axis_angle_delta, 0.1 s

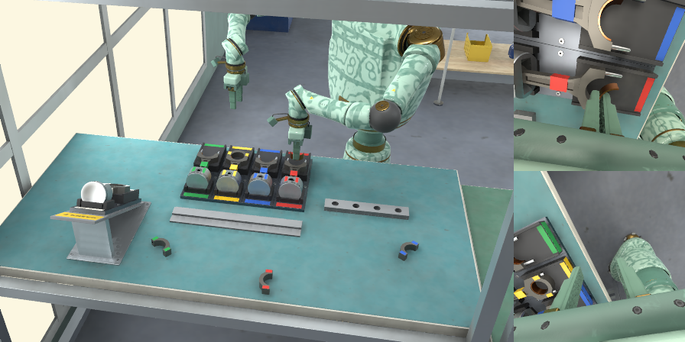R 480 -193 161, -1 0 -100, -77 -64 0, 50. L 420 107 84, 0 0 -100, -66 -75 0, 3. Base. Camera 1380 1442 1152, -43 -70 -57, -86 51 1

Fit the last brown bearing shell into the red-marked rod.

right position: 0.0 0.0 0.0
left position: 0.1 0.0 -0.8; gripper: 0.0
base: 0.0 0.0 0.0
